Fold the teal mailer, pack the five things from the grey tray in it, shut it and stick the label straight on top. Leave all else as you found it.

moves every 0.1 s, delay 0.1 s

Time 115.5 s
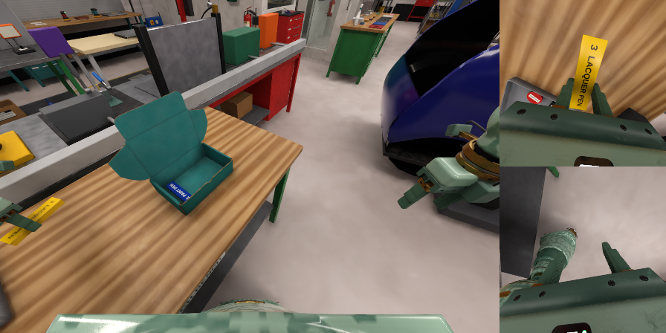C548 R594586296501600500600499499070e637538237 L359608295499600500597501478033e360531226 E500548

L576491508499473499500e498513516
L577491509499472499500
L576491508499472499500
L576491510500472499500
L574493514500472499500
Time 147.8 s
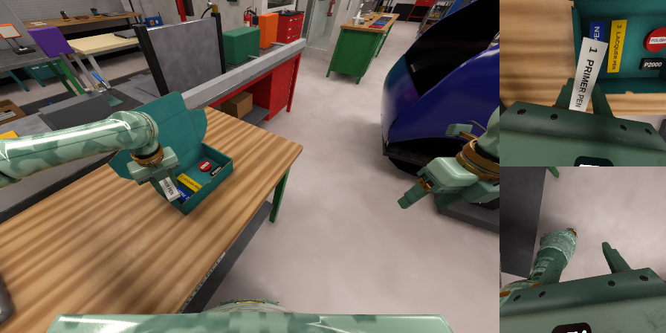C548 R594586296501600500600499499070e637538237 L435611325499600498579502562033e379549282 E500548

L528511566502481499500
L521511557502488500500
L514509543
L506505524
L500502508
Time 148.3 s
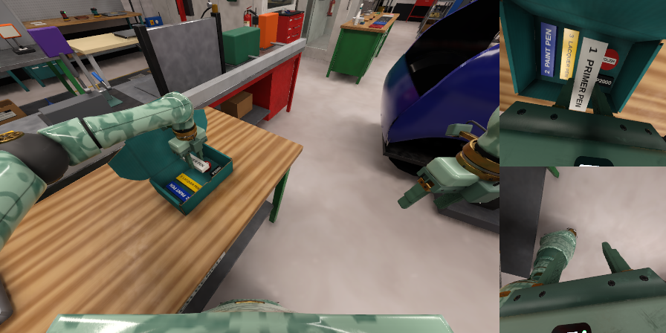C548 R594586296501600500600499499070e637538237 L449615355500600498560502580033e404552300 E500548

hold
hold
hold
hold
L498510500500499499500
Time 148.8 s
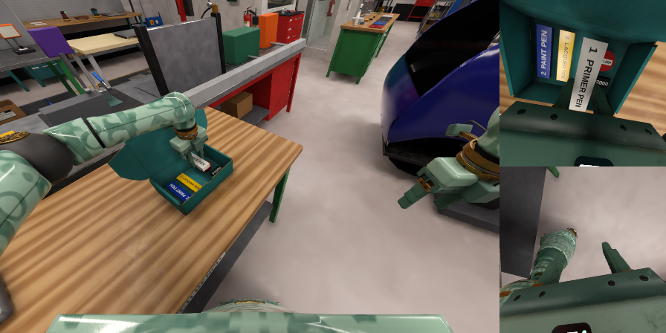C548 R594586296501600500600499499070e637538237 L450616357500600499560501580033e406553301 E500548

L497522500501499499500
L497530500
L499531500
L500532500
L500531500
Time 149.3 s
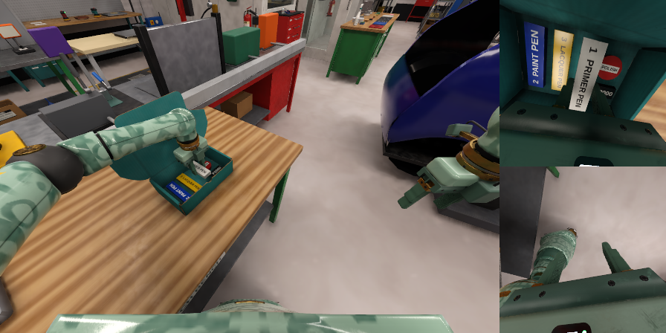C548 R594586296501600500600499499070e637538237 L449629357500600500559500581033e407559300 E500548

L500526500
L500520499500500500514
L500511499501500500508
hold
hold
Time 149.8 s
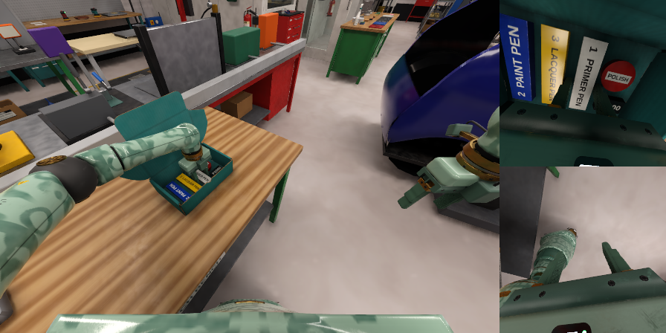C548 R594586296501600500600499499070e637538237 L449639357500600500559500581040e410565299 E500548

hold
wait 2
L500483500
L500467500500502500500
L500455498500515500500
L500454495500529500500
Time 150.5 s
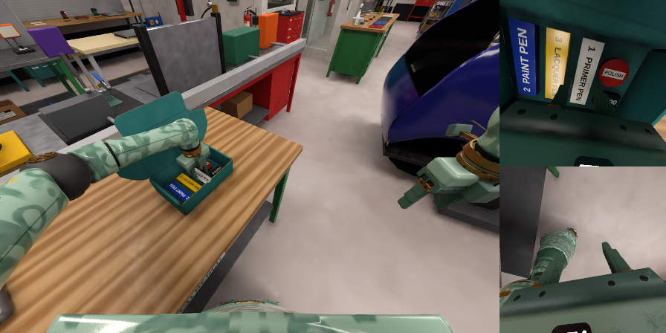C548 R594586296501600500600499499070e637538237 L449633357500600501560499580041e408562299 E500548

L501453491500539500500
L502453485499543501500
L503456479499545501500
L504458474499545500500
L504461471500545500500
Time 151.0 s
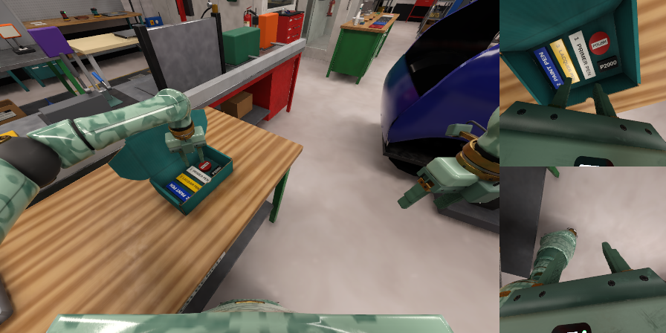C548 R594586296501600500600499499070e637538237 L450609352500600501596500526041e400552298 E500548

L504462468500545500500
L505463467499545501500
L505464468499543501500
L504470473499536501500
L503477479499528500500
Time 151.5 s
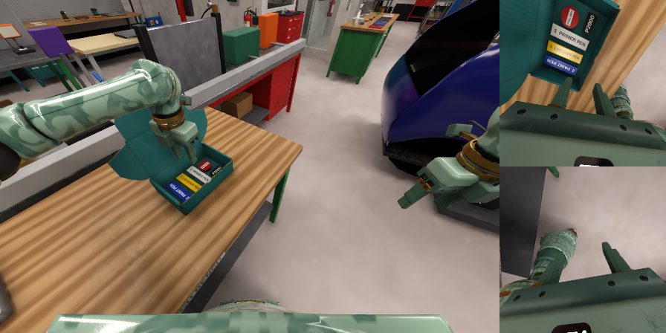C548 R594586296501600500600499499070e637538237 L452590336500600501587500450041e393544295 E500548

L502487489499516500500
hold
L500500499
L500500499
hold
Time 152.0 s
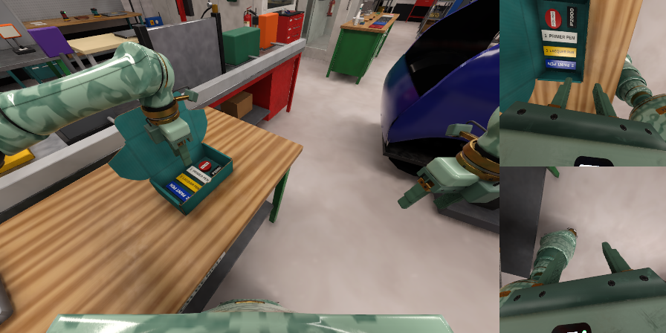C548 R594586296501600500600499499070e637538237 L453584331500600501571500429041e392541294 E500548

B501497505
B503492514
B506486525
B508480535
B511475545
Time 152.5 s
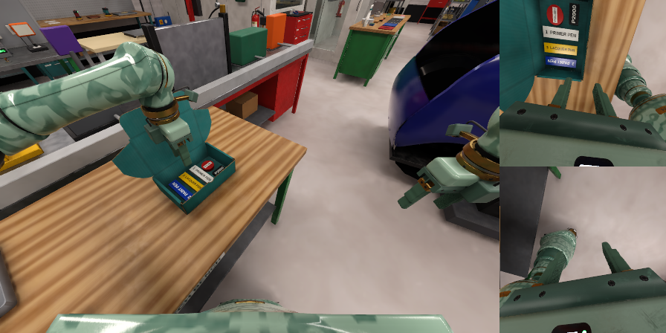C548 R594586296501600501600499499070e636538235 L453584331500600500571500429041e392541295 E500548

B513471553
B515467561
B517462569
B518459574
B519457578
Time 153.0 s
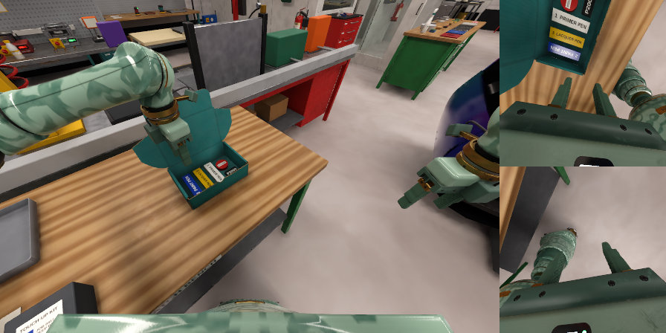C548 R594586296501600500600499499070e635538233 L453584331500600500571500429041e392541296 E500548

B521455582
B522454585
B521454585
B521454584
B520455581
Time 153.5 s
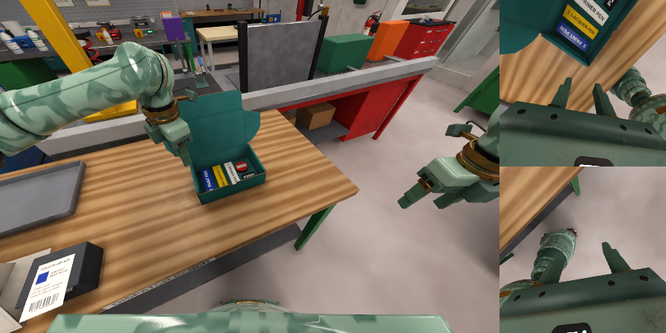C548 R594586296501600500600499499070e635538232 L453584331500600500571500429041e391541296 E500548

B519458576
B518461571
B516464565
B514469557
B512473549
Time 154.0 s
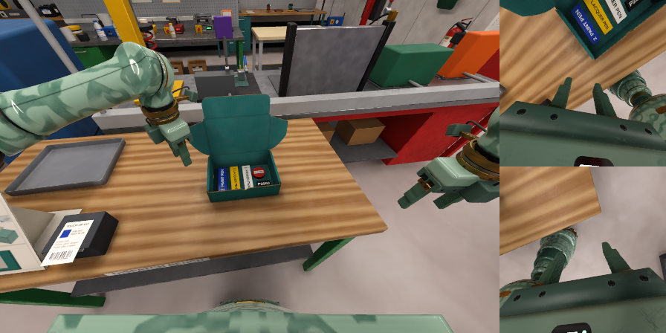C548 R594586296501600500600499499070e636538237 L453584331500600500571500429041e391541294 E500548

B509478540
B507483529
B504489519
B502495509
hold
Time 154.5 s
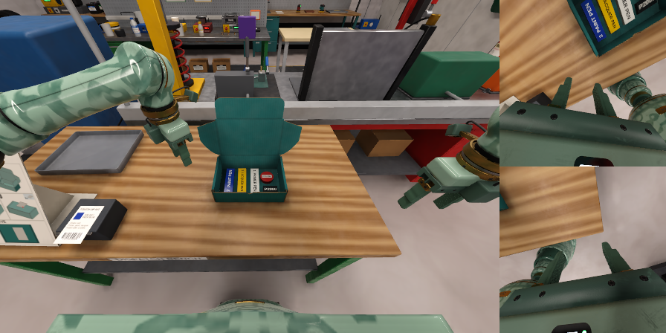C548 R594586296501600500600499499070e636538237 L453584331500600500571500429041e391541294 E500548

hold
hold
hold
hold
hold
